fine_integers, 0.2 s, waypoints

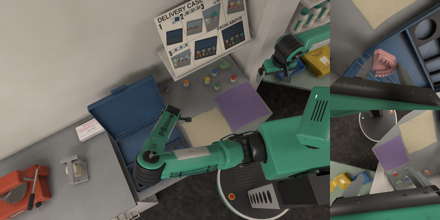R 344 47 420, 0 0 -100, 0 100 0, 110. L 328 540 110, 9 18 -98, -90 43 -1, 60. Base. Camera -109 453 1365, 39 7 -92, -15 -98 -14
34385,4714,42003,-1,-31391,22,11000,32756,54002,11042,-15787,25098,1512,6039,0,0,0

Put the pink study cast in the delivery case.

34400,4646,42000,-2,-31405,-1,11000,28057,61177,11163,-18194,23659,1783,5382,6,-3,-2
